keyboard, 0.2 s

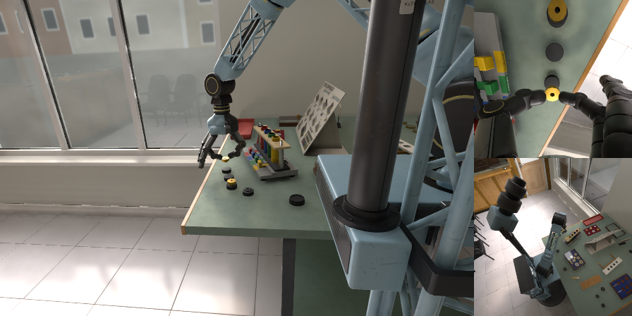R -65 383 951, 0 100 -1, -98 0 -19, 20, tips 0 -24 158, 30 95 176, 0 20 161, -30 95 176. Base. Camera 441, -2 38 93, 100 5 0

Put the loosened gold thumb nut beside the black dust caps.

> d1 f12 x15
